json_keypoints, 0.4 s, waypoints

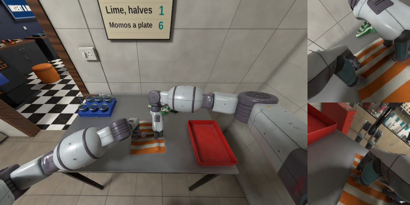R 527 -31 882, 1 0 -100, -100 4 -1, 9, tips 22 40 153, 30 71 155, 6 68 155. L 532 119 881, 0 -1 -100, -100 3 0, 21, tips 21 -28 153, 30 -66 155, 6 -73 154. Base. Head 0 43. Camera 166 0 1501, 73 0 -68, 0 -100 0
{"right": {"points": [526.0, -30.9, 1001.7, 541.7, -31.4, 881.8, 512.5, -30.3, 881.5], "thumb": [21.5, 40.1, 153.5], "index": [30.0, 71.1, 155.5], "middle": [6.2, 68.2, 154.9]}, "left": {"points": [531.7, 119.4, 1001.0, 511.5, 119.2, 881.0, 552.7, 117.8, 881.1], "thumb": [21.0, -27.6, 153.5], "index": [29.5, -65.9, 154.8], "middle": [6.3, -72.5, 154.2]}, "base": [0.0, 0.0, 0.000], "head": [0.000, 0.750]}

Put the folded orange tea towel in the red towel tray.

{"right": {"points": [527.0, -31.3, 998.9, 537.9, -32.3, 879.0, 517.9, -31.4, 878.9], "thumb": [21.8, 43.3, 153.0], "index": [30.1, 60.9, 154.3], "middle": [6.2, 60.7, 155.0]}, "left": {"points": [531.6, 119.9, 997.5, 514.9, 120.0, 877.4, 549.8, 118.7, 877.6], "thumb": [21.1, -28.2, 153.6], "index": [29.5, -60.9, 153.8], "middle": [6.3, -66.0, 154.3]}, "base": [0.0, -0.3, 0.000]}
